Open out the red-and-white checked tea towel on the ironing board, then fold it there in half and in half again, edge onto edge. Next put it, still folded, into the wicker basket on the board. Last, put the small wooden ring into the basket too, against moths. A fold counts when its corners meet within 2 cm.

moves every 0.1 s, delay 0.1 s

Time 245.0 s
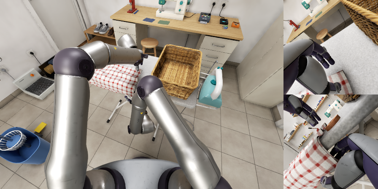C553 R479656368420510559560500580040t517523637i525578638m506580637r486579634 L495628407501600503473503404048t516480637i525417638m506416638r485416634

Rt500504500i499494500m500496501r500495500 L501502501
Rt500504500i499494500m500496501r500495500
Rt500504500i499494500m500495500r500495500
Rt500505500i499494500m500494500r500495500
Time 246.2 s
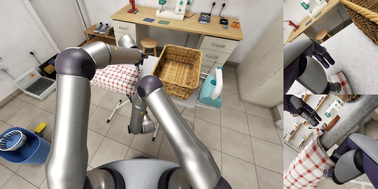C553 R479656368420510559560500580002t516538637i523555638m505559638r487560634 L495628407501600503473503404048t516480637i525417638m506416638r485416634

Rt500507500m500494500r500495500
Rt500505499i500497499m500499499r500495500
Rt502522493i499487495m500494497
Rt504536484i498478490m500489494r500498500
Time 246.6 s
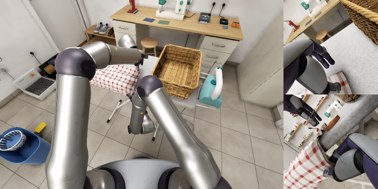C553 R479656368420510559560500580000t516540638i523556638m506556638r488554634 L495628407501600503473503404048t516480637i525417638m505416638r485416634

Rt506545476i498473486m500486492
hold
Rm500488493
Rt506543477
hold
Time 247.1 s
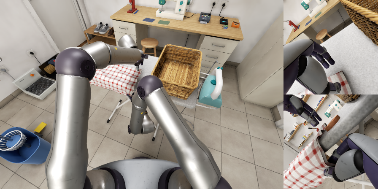C553 R479656368420510559560500580000t516541638i523556638m506554638r488553634 L495628407501600503473503404048t516480637i525417638m505416638r485416634

hold
hold
hold
hold
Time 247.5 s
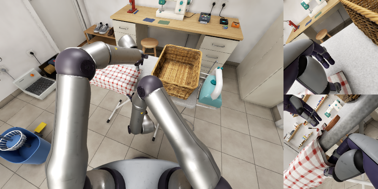C553 R479656368420510559560500580000t516541638i523556638m506554638r488553634 L495628407501600503473503404048t516480637i525417638m505416638r485416634

hold
hold
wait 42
R496497491499503502500
R493494483497505504500
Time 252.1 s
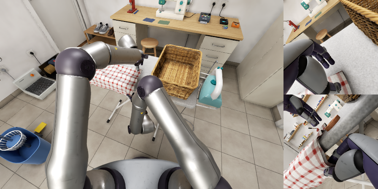C553 R479655366421509561561501579000t516541638i523556638m506554638r488553634 L495628407501600503473503404048t516480637i525417638m505416638r485416634

R492489483495505504500
R495485488493506504500
R496481492491506505500
R497479495491506506500
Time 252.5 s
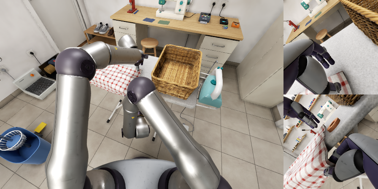C553 R476649361426510566567513573000t516541638i523556638m506554638r488553634 L495628407501600503473503404048t516480637i525417638m505416638r485416634

R498480497491506507500
R499481498491505507500 L500501500
R500480501490505507500 L500505500
R501480503489504507500 L500511500499500500500
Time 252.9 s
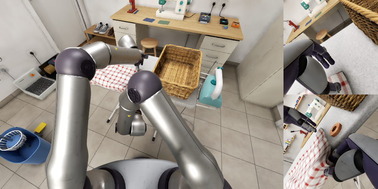C553 R476640361430512571570530564000t516541638i523556638m506554638r488553634 L495629407501600503473503404048t516480637i525417638m505416638r485416634

R502480504490504507500 L500514500498500501500
R503482504491503507500 L500515501
R503483506491502508500 L500513501499500500500
R504484509491502508500 L500511500499500500500
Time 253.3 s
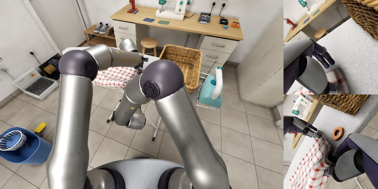C553 R477633363432514572569547556000t516541638i523556638m505554638r488553634 L495635407500600501473501404048t516480637i525417638m506416638r485416634

R505485509493501507500 L501507500499500500500
R504488508495501505500 L500505500
R503493506497501503500 L500504500
hold
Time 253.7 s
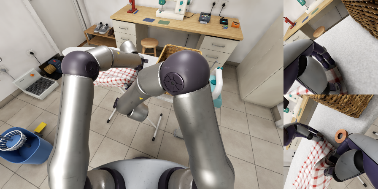C553 R479628366432514572565557550000t516541638i523556638m505554638r488553634 L495637407500600500473500404047t516480636i525417638m505416638r485416634

hold
Lt501501501
hold
Lt501497501i500504500m500504500r500503500
L500504501502500500500t501495500i500505500m500506500r500505500
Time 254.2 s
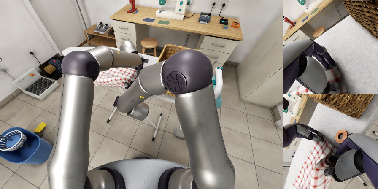C553 R479628366432514572565557550000t516541638i523556638m506554638r488553634 L495637407500600500473500404047t516480637i525417638m505417638r485416634

L500504501503500499500t501495500i500505500r500505500
Lt501498500i500505500m500506500r500505500
Li500505500m500506500r500505500
L500505502501500500500i499505500m500506500r500505500
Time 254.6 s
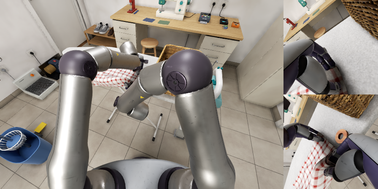C553 R479628366432514572565557550000t516541638i523556638m505554638r488553634 L495637407501600502473502404039t516480637i525424638m505424638r486422634

Li499505500m500506500r500505500
L500505502i499505500m500506500r500505500
Li499505500m500506500r500505500
Li499505500m500506500r500505500
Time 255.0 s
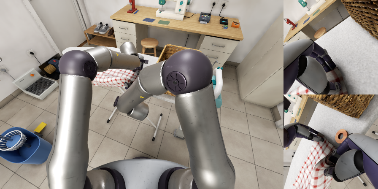C553 R479628366432514572565557550000t516541638i523556638m505554638r488553634 L495637407500600502473502404033t516480637i524430638m505432638r486429634

L500505503i499506500m500506500r500505500
Li499506500m500506500r500505500
Li499506500m500506500r500505500
L500505502i499506500m500506500r500505500
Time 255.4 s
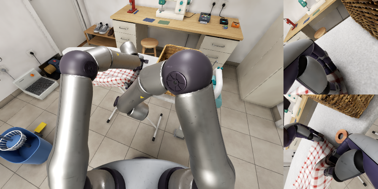C553 R479628366432514572565557550000t516541638i523556638m506554638r488553634 L495637407500600502473502404026t515481637i523438638m505440638r487435634

Li499506500m500506500r500505500
L500505503i499506499m500506499r500505500
Lt501492499m500502499r501506500
L500505502t502474495i499510496m500506497r501507500
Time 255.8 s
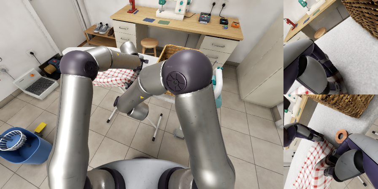C553 R479628366432514572565557550000t516541638i523556638m505554638r488553634 L496637407500600502473502404021t515482637i523444638m505446638r488442634

Lt504459489i499518492m500509495
Lt506454483i498523489m500513493
Lt506462484i498522489m500512494
Lt506465484i498523488
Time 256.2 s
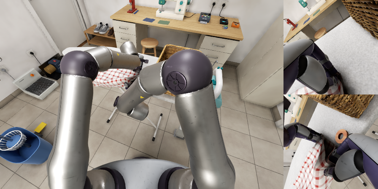C553 R479628366432514572565557550000t516541638i523556638m506554638r488553634 L496636408501600503473503404000t515464635i522449637m505449637r488448634

Lt506464484
Lm500511493
Lt506463483
hold
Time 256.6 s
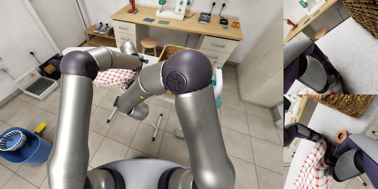C553 R479628366432514572565557550000t516541638i523556638m505554638r488553634 L496637408501600503473503404000t514463635i522451636m505449637r488448634

hold
hold
L500499499500500500500
L500493499
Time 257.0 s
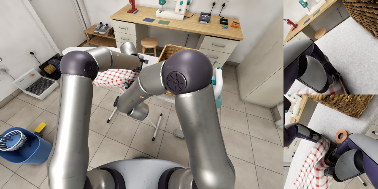C553 R479628366432514572565557550000t516541638i523556638m505554638r488553634 L496637408501600503473503404000t514462635i522450636m506449637r488448634

L498486499501501500500
L497480498501502500500
L496478496500502500500
L496478496500502500500
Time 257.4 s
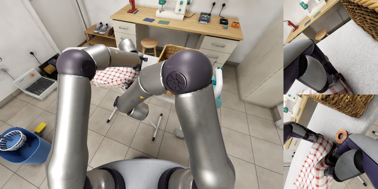C553 R479628366432514572565557550000t516541638i523556638m506554638r488553634 L495630407501600504471504404000t514462635i522450636m505448638r488448634

L497486497500502500500
L499495499
hold
hold
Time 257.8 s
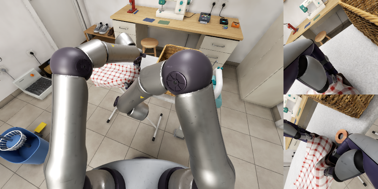C553 R479628366432514572565557550000t516541638i523556638m505554638r488553634 L494626406501600504469504405000t514462635i522450636m505448638r488448634

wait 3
R500499500 L499499500
R499494499500499497500 L492493500499499498500
R498488498501499492500 L484485500498497497500
R497482497501498489500 L476477500498497495500
